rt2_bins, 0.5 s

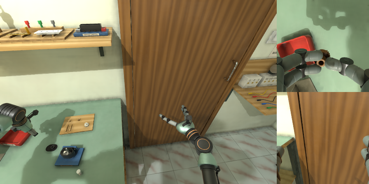R 652 -105 155, 86 50 -7, 50 -86 4, 126, tips 0 -75 146, 12 74 147, -12 74 147. L 446 676 90, 19 36 -91, -25 -88 -40, 3, tips 0 11 129, 12 -8 130, -12 -9 131. Base. Camera 138 15 699, 77 12 -63, 16 -99 0

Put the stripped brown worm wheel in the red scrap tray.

0 128 128 128 128 128 128 0 128 128 128 128 128 128 128 128 128 127 219 119 144 91 151 255 128 128 128 128 128 128 128 128 128 128 128 128
